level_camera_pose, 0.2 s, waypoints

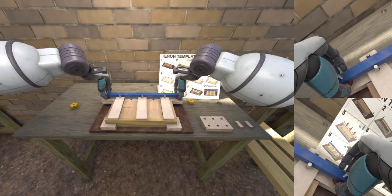R 187 325 476, 0 100 0, 0 0 100, 35, tips 21 30 153, 31 85 154, 6 86 154. L -239 325 478, 0 100 0, 0 0 -100, 34, tips 22 -31 153, 31 -85 155, 6 -86 154. Camera 424, 0 60 80, 100 0 0
R547581369500600500500500600035t500500500i500500500m500500500 L440581369500600500500500400034t500500500i500500500m500500500

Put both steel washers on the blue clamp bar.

Ri499500501 L440581369500600500500500400035t500501500i499500500m500501500
